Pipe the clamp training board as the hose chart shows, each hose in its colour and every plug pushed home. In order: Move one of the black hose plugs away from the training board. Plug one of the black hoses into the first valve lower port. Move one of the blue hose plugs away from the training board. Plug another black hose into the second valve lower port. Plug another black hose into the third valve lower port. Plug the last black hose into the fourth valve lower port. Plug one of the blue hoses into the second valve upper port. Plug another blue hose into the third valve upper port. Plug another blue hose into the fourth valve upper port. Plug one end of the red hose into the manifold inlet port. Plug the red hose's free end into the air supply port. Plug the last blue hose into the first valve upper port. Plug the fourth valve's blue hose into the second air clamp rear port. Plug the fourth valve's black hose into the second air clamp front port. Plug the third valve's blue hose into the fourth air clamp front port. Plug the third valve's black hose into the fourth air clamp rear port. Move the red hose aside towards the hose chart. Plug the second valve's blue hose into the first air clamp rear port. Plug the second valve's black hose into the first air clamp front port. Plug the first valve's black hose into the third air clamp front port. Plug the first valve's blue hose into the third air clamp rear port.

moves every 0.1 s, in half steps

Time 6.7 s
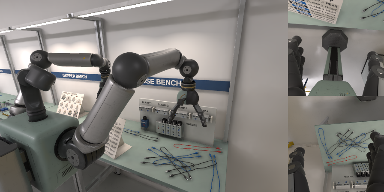C518 R545580410501600501412500548126t500425645i523574647m500574647r477574647e489514358 L438580491500600500587500451126t500576645i523426647m500426647r477426647e363509462

R496498499 L496498499
R496494499 L496494499
R497484497e502488504 L496486499e504488501
R497472497e503472503 L496474499e505474504
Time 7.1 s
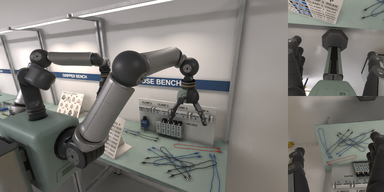C518 R545578410500600501412500548126t500425645i523574647m500574647r477574647e489513359 L438578491499600500587501451126t500576645i523426647m500426647r477426647e363508461

R496460499e503462503 L497460497e504462501
R496450499e501458508 L497450497e507458495
R496444499e497454513 L496446499e508458493
R496450499e498456509 L496452499e505460497
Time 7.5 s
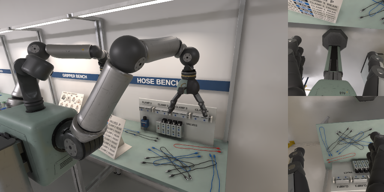C518 R545568410500600501412500548126t500425645i523574647m500574647r477574647e489504359 L438569491500600500587500451126t500576645i523426647m500426647r477426647e363499460

R496458499e502460504 L496458499e506460499
R497460500e505462504 L496460499e504462501
R498458499e503460505 L497458497e504462501
R497458497e502460504 L497460497e504462501
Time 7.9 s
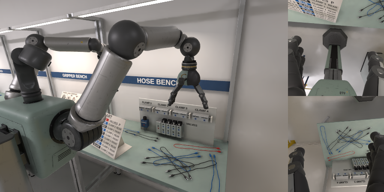C518 R545558410500600501412500548126t500425645i523574647m500574647r477574647e489494360 L438558491500600500587501451126t500576645i523426647m500426647r477426647e363490460

R496456499e501460506 L496458499e506462499
R496458499e502460504 L496458499e504462501
R496458499e502460504 L496458499e504460501
R496456499e502460504 L496458499e504460501
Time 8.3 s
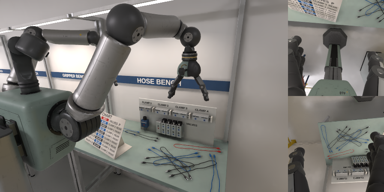C518 R545549410500600501412500548126t500425645i523574647m500574647r477574647e488485359 L438549491500600500587501451126t500576645i523426647m500426647r477426647e363481460

R496458499e505462504 L496460499e504462501
R496468499e508466499 L496468499e504464508
R496480499e508476496 L497482497e502474510
hold
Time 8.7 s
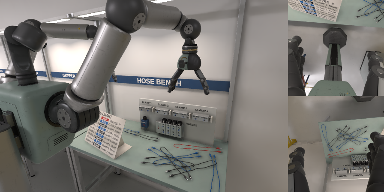C518 R545543410500600501412500548126t500425645i523574647m500574647r477574647e489478358 L438544491499600500587501451126t500576645i523426647m500426647r477426647e363473461

hold
hold
hold
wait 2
R497498495
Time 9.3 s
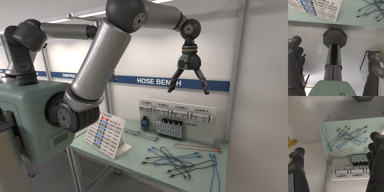C518 R545544410500600501412500548126t500425645i523574647m500574647r477574647e489478358 L438544491499600500587501451126t500576645i523426647m500426647r477426647e363473461

R499500489500502500500 L496498499
R502502481503506500500
R505504475504508501500
R506506467504508501500
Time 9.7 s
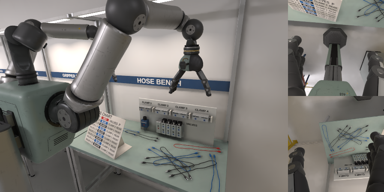C518 R546544407500600503414499551126t500425645i523574647m500574647r477574647e490479355 L438544491499600500587501451126t500576645i523426647m500426647r477426647e363473461

R506510461504508501500
R507514457506510502500 L496498499
R508520452507514503500e506518461
R506526451506514505500
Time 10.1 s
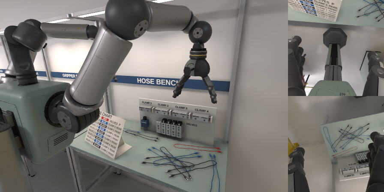C518 R549548397498600507419494558126t500425645i523574647m500574647r477574647e491483345 L438544491499600500587501451126t500576645i523426647m500426647r477426647e363473461

R503532448506514505500
R502540450508514506500
R501546452509514508500
R497554456510514510500
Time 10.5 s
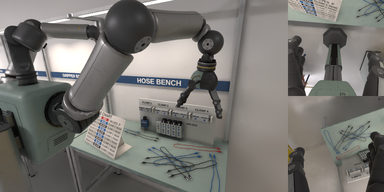C518 R550557387494599514426486566126t500425645i523574647m500574647r477574647e493491333 L438544491499600500587501451126t500576645i523426647m500426647r477426647e363473461

R492564462508512512500
R489568473508510512500
R483572486510508513500
R478578495510508513500e526572462
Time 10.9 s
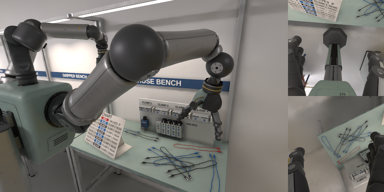C518 R549573381486596522434474570126t500425645i523574647m500574647r477574647e497503322 L439544491499600500587501451126t500576645i523426647m500426647r477426647e363473461

R472580509509504515500e529580467
R468580520509502515500e530580478
R465578534507498513500e531580487
R459572547508494512500e534580496
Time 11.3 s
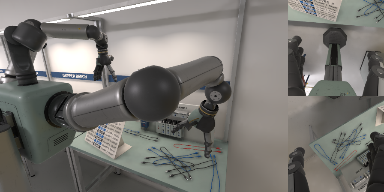C518 R543591385476593529439462569126t500425645i523574647m500574647r477574647e503521317 L439544491499600500587501451126t500576645i523426647m500426647r477426647e363473462

R454568560508492512500e535578505
R449562569507490511500e537576517
R447552575507488508500e537568527
R443544580506486505500e537562537
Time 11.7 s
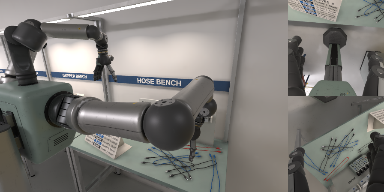C518 R533605400466588532437453562126t500425645i523574647m500574647r477574647e511537320 L439544491499600500587501451126t500576645i523426647m500426647r477426647e363473462

R442534581503482503500e540554546
R440524583503480500500e540544556
R440518583504480498500e536534560
R441510579504480495500e532526562
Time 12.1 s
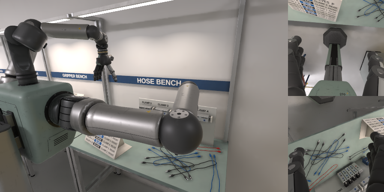C518 R522612416461587529430452553126t500425645i523574647m500574647r477574647e519547331 L439544491499600500587501451126t500576645i523426647m500426647r477426647e363473462

R442502571502480491500e529520562
R446496567502480488500e527508565 Le506502499
R450492562500482487500e524494566
R452488559500480484500e523482570
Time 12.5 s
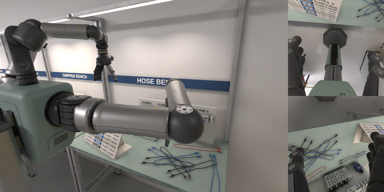C518 R509612434464590524419457540126t500425645i523574647m500574647r477574647e525549345 L438544491499600500587501451126t500576645i523426647m500426647r477426647e363473461

R457486550501482483500e515478564
R463484542501484483500e511478560
R470484534501484480500e507472558
R473484530501486480500e504464552
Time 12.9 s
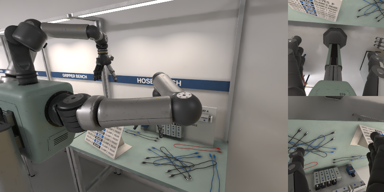C518 R502610444474595519409469529126t500425645i523574647m500574647r477574647e528543358 L438544491499600500587501451126t500576645i523426647m500426647r477426647e363472462

R478482524501488480500e501464547
R484482520501490480500e500462538
R487484516499492482500e498462534
R491484514499492482500e496464533
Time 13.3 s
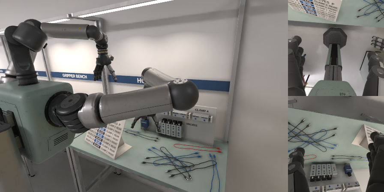C518 R499607449486598517404483521126t500425645i523574647m500574647r477574647e528535367 L438544491499600500587501451126t500576645i523426647m500426647r477426647e363473461

R493484512500494484500e495466529
R495484509501496486500e493470525
R498486506501496486500e494474521
R497488503499496489500e493474518
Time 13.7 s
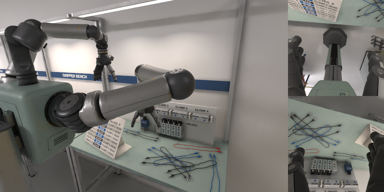C518 R499604451497598517402494517126t500425645i523574647m500574647r477574647e526528371 L438544491499600500587501451126t500576645i523426647m500426647r477426647e363472461

R497490503499496492500e493476515
R499492502501498493500e495484509
R497494500
R497496500500500497500
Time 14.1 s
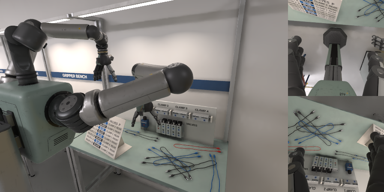C518 R499602452502598517401499516126t500425645i523574647m500574647r477574647e525525373 L438544491499600500587501451126t500576645i523426647m500426647r477426647e363473461

hold
hold
hold
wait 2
R494496498
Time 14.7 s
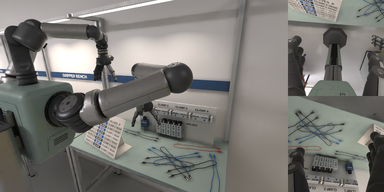C518 R499602452502599517401500516126t500425645i523574647m500574647r477574647e525524374 L438544491499600500587501451126t500576645i523426647m500426647r477426647e363473461

R493496497
hold
hold
hold
B502499500
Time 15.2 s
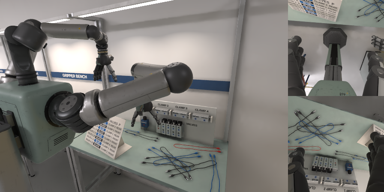C518 R499602452502599517401500516126t500425645i523574647m500574647r477574647e525524374 L438544491499600500587501451126t500576645i523426647m500426647r477426647e363473461

B507496500
B514491500
B521487500
B528483501
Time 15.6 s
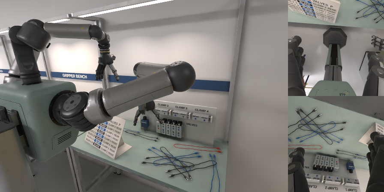C518 R503602454503598517401500516126t500425645i523574647m500574647r477574647e531524377 L443543494500600500587500451126t500576645i523426647m500426647r477426647e369473465

B534479501
B540475501
B544473501
B547471501
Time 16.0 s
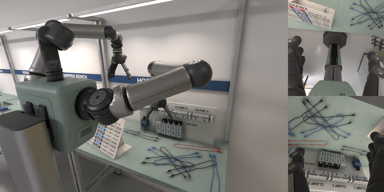C518 R521602465502599517401500515126t500425645i523574647m500574647r477574647e548524387 L461544504500600500587501451126t500576645i523426647m500426647r477426647e386473474

B550469501
B552468501
B553468501
B553467500
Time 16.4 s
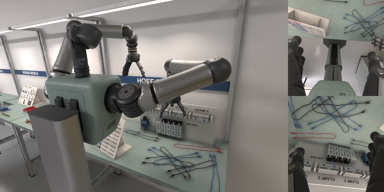C518 R545602478502599517401500515126t500425645i523574647m500574647r477574647e572524401 L484544518499600500587501451126t500576645i523426647m500426647r477426647e409473488

B551468500
B550469501
B548470501
B543473501
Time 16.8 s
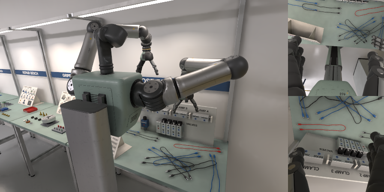C518 R567602492502599517401500515126t500425645i523574647m500574647r477574647e594524414 L507544531499600500587501451126t500576645i523426647m500426647r477426647e431472500

B540476501
B534480501
B528483500
B522486500
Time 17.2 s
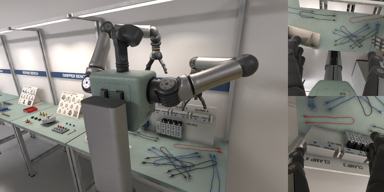C518 R582602500502599517401499515126t500425645i523574647m500574647r477574647e610524423 L521544539499600500588501452126t500576645i523426647m500426647r477426647e446472509

B515491500
B507495500
hold
hold
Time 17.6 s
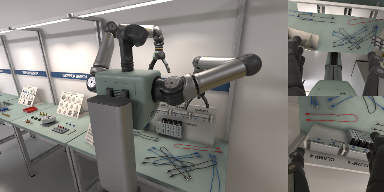C518 R587602503502599517401500515126t500425645i523574647m500574647r477574647e614524425 L527544542499600500588501452126t500576645i523426647m500426647r477426647e451472512

hold
hold
hold
hold
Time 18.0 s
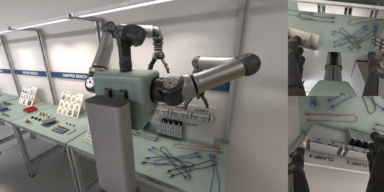C518 R587602503502599517401500515126t500425645i523574647m500574647r477574647e614524426 L526544542500600500588501452126t500576645i523426647m500426647r477426647e451473511

hold
hold
hold
hold
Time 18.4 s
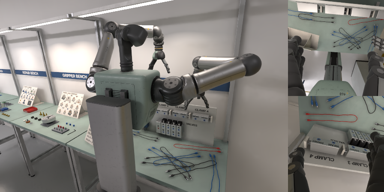C518 R587602503502599517401500515126t500425645i523574647m500574647r477574647e614524425 L526544542499600500588501452126t500576645i523426647m500426647r477426647e451473512

Li500498499r500498499
Li500491496r500491496
Li500483491r500483491
Li500481489r500481489
